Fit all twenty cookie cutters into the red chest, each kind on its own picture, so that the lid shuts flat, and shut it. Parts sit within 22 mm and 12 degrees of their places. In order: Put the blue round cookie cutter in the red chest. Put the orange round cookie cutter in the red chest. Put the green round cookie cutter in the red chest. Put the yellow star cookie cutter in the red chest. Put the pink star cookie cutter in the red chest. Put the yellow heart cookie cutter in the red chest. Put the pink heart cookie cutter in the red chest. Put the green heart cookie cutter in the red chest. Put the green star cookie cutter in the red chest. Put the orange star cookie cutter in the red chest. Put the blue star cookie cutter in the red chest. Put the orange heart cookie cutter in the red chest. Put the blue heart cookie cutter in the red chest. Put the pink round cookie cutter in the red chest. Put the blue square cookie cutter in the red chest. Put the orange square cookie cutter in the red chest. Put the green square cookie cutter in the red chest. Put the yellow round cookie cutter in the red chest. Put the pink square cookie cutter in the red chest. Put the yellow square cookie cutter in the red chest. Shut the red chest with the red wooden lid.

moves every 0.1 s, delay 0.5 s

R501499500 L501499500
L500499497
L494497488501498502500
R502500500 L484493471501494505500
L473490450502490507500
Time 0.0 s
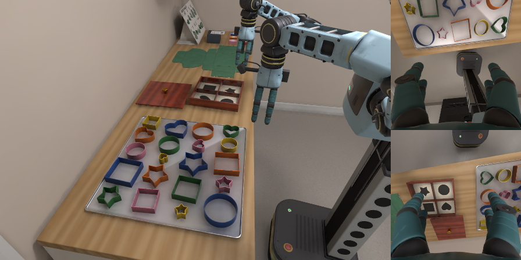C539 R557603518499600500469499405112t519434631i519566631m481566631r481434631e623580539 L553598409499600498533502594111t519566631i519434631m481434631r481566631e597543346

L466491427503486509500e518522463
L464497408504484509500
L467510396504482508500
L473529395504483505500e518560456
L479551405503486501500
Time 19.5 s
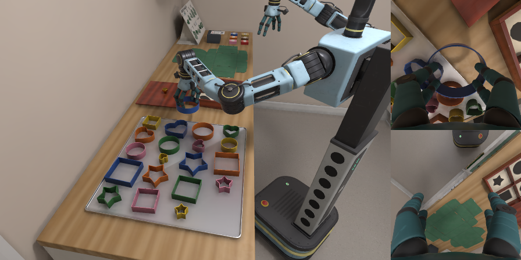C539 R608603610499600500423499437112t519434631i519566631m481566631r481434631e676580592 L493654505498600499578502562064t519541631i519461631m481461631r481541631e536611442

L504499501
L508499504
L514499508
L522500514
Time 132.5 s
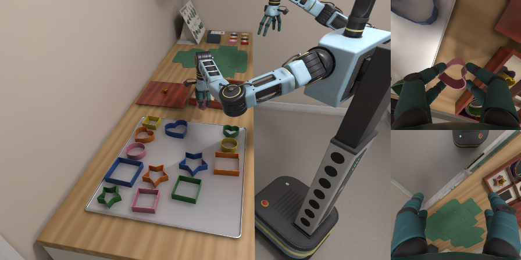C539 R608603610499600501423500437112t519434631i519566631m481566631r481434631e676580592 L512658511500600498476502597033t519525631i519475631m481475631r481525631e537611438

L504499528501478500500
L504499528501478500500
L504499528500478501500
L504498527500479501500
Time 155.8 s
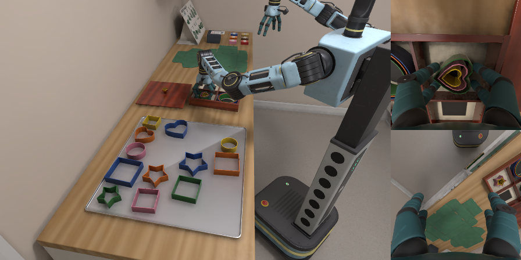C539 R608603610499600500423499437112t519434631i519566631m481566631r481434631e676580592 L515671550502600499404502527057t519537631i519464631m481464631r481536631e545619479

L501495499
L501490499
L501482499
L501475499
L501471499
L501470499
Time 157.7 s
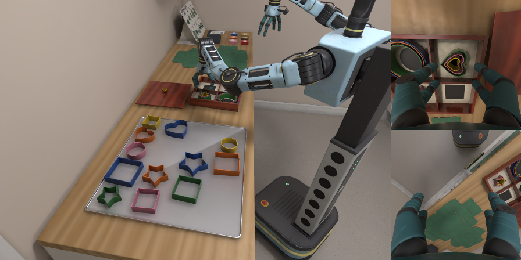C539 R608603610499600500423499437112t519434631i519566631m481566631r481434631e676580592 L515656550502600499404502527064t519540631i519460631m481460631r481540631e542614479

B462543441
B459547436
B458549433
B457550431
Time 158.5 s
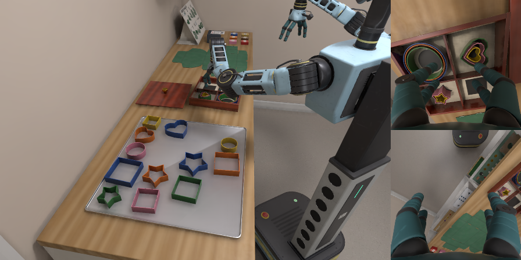C539 R636603583499600501409499459112t519434631i519566631m481566631r481434631e695580553 L531656549501600499414502551064t519540631i519460631m481460631r481540631e539614474

B472531456
B477524465
B484517476
B492509488
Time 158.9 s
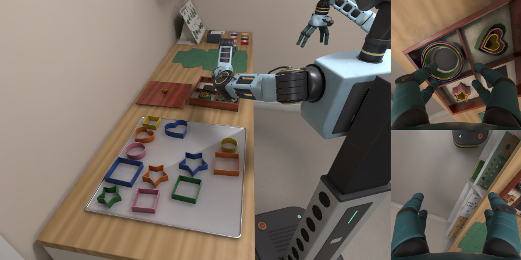C539 R652603557499600501402499478112t519434631i519566631m481566631r481434631e704580516 L542656546501600499426502567064t519540631i519460631m481460631r481540631e535614471

hold
hold
hold
hold
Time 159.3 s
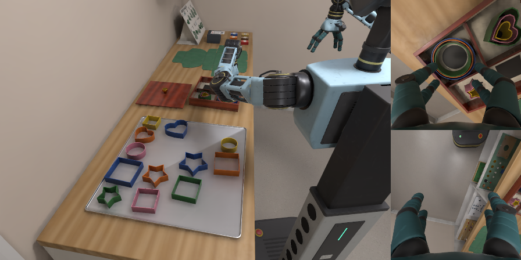C539 R658603541499600501400500490112t519434631i519566631m481566631r481434631e705580491 L548656543501600498435502576064t519540631i519460631m481460631r481540631e532614470

hold
hold
hold
hold
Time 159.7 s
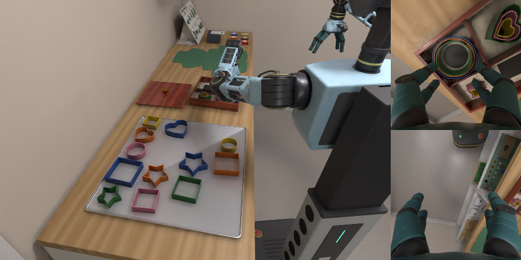C539 R659603540499600501400499492112t519434631i519566631m481566631r481434631e705580487 L549657543501600498436502577064t519540631i519460631m481460631r481540631e531614470

hold
hold
hold
L499499497
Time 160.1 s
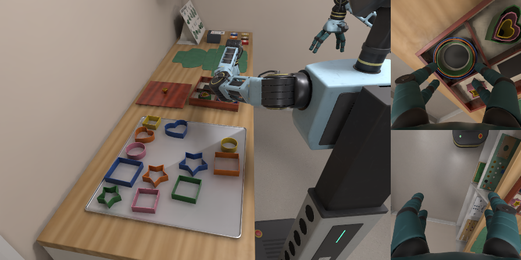C539 R659603539499600501400499492112t519434631i519566631m481566631r481434631e705580487 L549656543501600498436502577064t519540631i519460631m481460631r481540631e531614469

L498499496
L494499491
L489499484
L481500474
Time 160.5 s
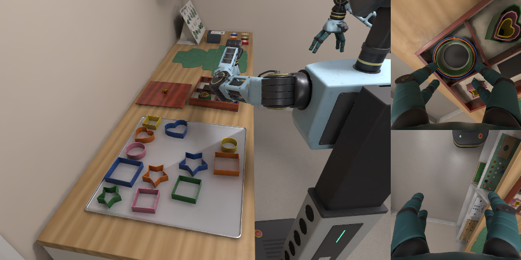C539 R659603540499600501400499492112t519434631i519566631m481566631r481434631e705580487 L549656543501600498436502577064t519540631i519460631m481460631r481540631e531614469

L474500465
L469500458
L467499454499499500500
L465499451499499500500
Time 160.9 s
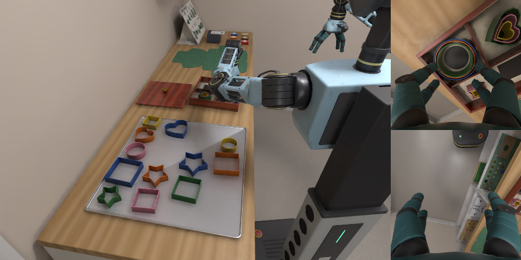C539 R659603540499600501400499492112t519434631i519566631m481566631r481434631e705580487 L548656541501600498436502577064t519540631i519460631m481460631r481540631e530615468

L464499450
L462499449
L462499450
L461499450499499500500
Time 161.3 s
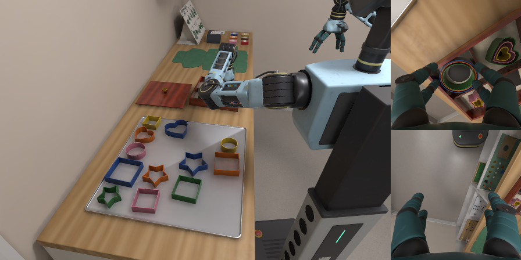C539 R659603539499600501400499492112t519434631i519566631m481566631r481434631e705580487 L539656530501600499436501577064t519541631i519460631m481460631r481540631e520617459

L462499450
L463500449
L464500449
L465500449
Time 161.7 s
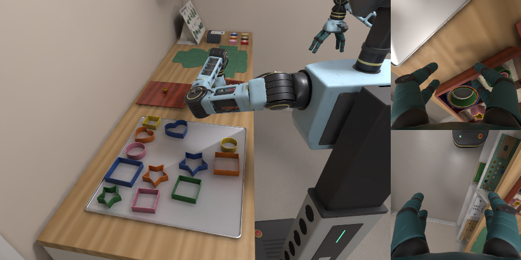C539 R659603539499600501400499492112t519434631i519566631m481566631r481434631e705580487 L526656513501600499435501576064t519541631i519460631m481460631r481540631e507616442

L464499449
L464498449499499499500
L462498449
L461498449
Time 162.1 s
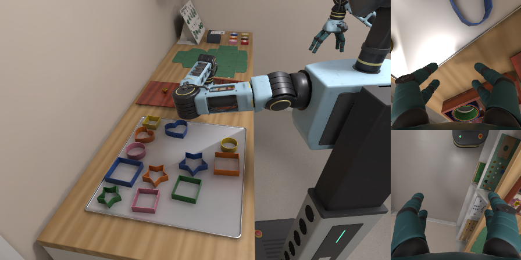C539 R659603539499600501400499492112t519434631i519566631m481566631r481434631e705580487 L513657496500600499434501575064t519541631i519460631m481460631r481540631e497603423

L461498449500499500500
L462498450
L463498450
L464498451
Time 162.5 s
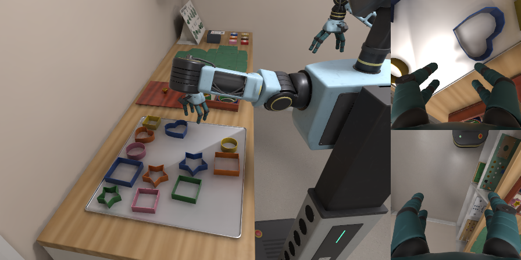C539 R659603539499600501400499492112t519434631i519566631m481566631r481434631e705580487 L501657479501600498435502576064t519541631i519460631m481460631r481540631e497573411

L465498451499499501500
L464498450
L463498449
L463498448500499500500
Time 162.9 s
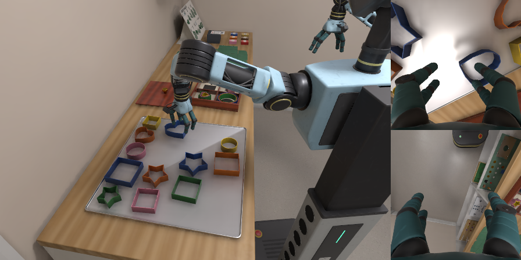C539 R659603539499600501400499492112t519434631i519566631m481566631r481434631e705580487 L487657462502600499434502575064t519541631i519460631m481460631r481540631e503560402

L463498447e505506481
L463499448
L464500449
L464500450499499501500
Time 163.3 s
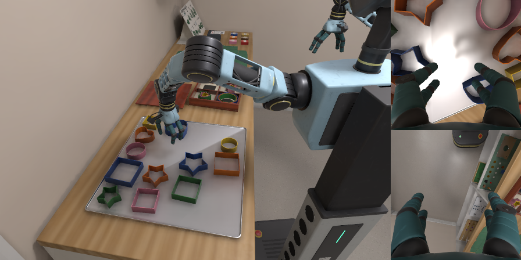C539 R659603539499600501400499492112t519434631i519566631m481566631r481434631e705580487 L474657445501600499433502574064t519541631i519460631m481460631r481540631e507556394

L464501450
L464501451
L465501451
L464500451
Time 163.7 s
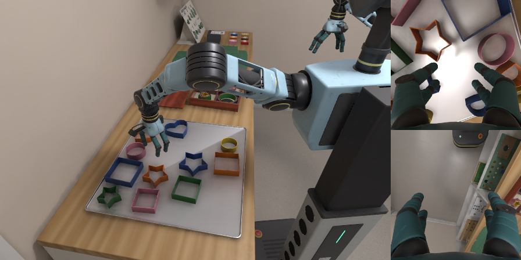C539 R659603539499600501400499492112t519434631i519566631m481566631r481434631e705580487 L461657427502600499433502574064t519541631i519460631m481460631r481540631e509557388

L464500450
L466503452499499501500
L468506455
L474512464
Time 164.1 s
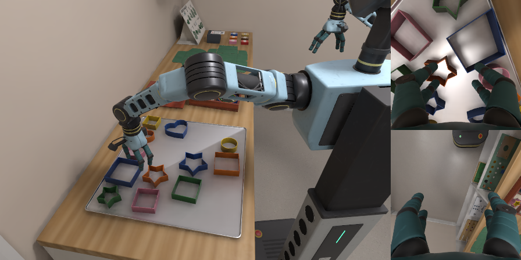C539 R659603539499600501400499492112t519434631i519566631m481566631r481434631e705580487 L449657411502600499432502573064t519541631i519460631m481460631r481540631e508562384

L479516472
L486518483
L492518491
L497513497
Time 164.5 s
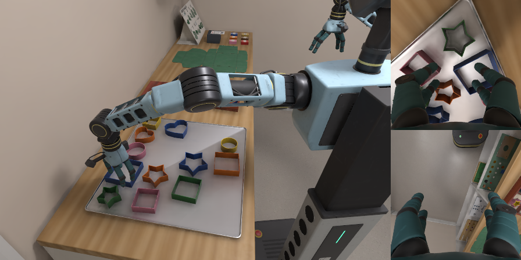C539 R659603539499600501400499492112t519434631i519566631m481566631r481434631e705580487 L436658394502600499432502573064t519541631i519460631m481460631r481540631e505570384

L499508499
hold
L501501499
hold
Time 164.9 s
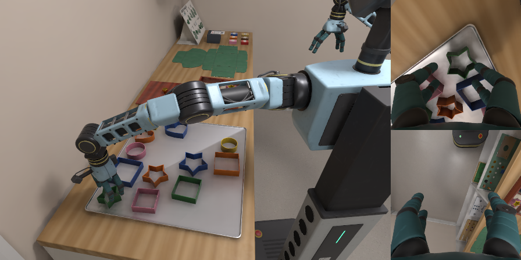C539 R659603539499600501400499492112t519434631i519566631m481566631r481434631e705580487 L429664384502600499431502573064t519541631i519460631m481460631r481540631e501581387

hold
hold
hold
hold
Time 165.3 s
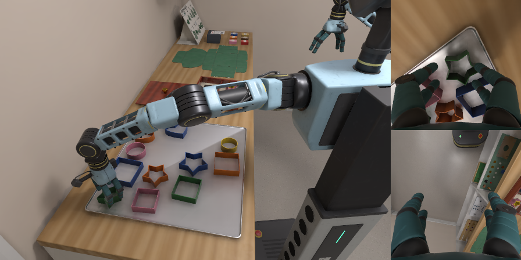C539 R659603539499600501400499492112t519434631i519566631m481566631r481434631e705580487 L428667384501600498431502573064t519541631i519460631m481460631r481540631e500585389

L502499500
hold
hold
hold
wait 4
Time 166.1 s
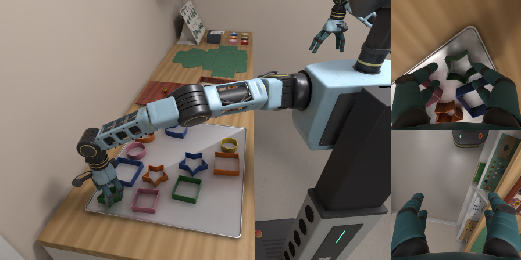C539 R659603539499600501400499492112t519434631i519566631m481566631r481434631e705580487 L429667384501600498431502573064t519541631i519460631m481460631r481540631e500584389

hold
L500501500
L498502501
L498505501
L498508500
L500509500
L500509500
L501507500
L501505499
hold
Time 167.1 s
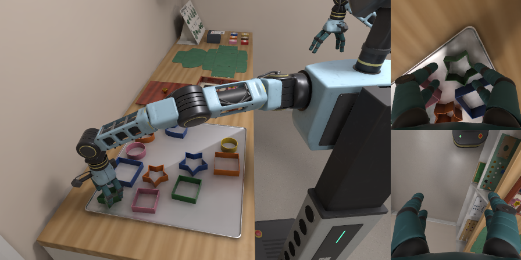C539 R659603539499600501400499492112t519434631i519566631m481566631r481434631e705580487 L428668385501600498431502573064t519541631i519460631m481460631r481540631e499586390

hold
hold
Lt500495500i500505500m500505500r500495500
hold
